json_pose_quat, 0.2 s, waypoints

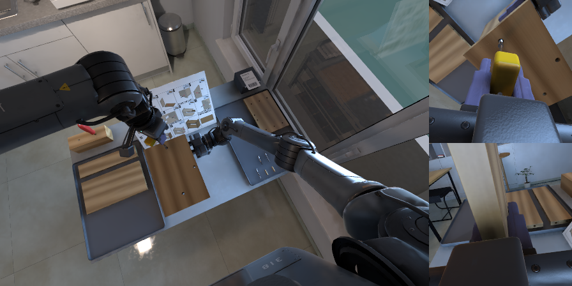R 467 39 207, 1 100 2, 100 -1 0, 20. L 466 58 426, 0 0 -100, -77 -64 0, 26. Base. Camera 209 -21 959, 30 -13 -94, -40 -92 0
{"right": {"position": [0.467, 0.039, 0.207], "rotation": [0.503, -0.499, -0.493, -0.505], "gripper": 0.020}, "left": {"position": [0.466, 0.058, 0.426], "rotation": [0.001, 0.907, -0.422, 0.001], "gripper": 0.026}, "base": [0.000, 0.000, 0.000]}

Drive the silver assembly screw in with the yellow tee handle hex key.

{"right": {"rotation": [0.502, -0.496, -0.500, -0.502], "gripper": 0.000}, "left": {"position": [0.465, 0.058, 0.421], "rotation": [0.001, 0.642, -0.767, 0.005], "gripper": 0.000}}
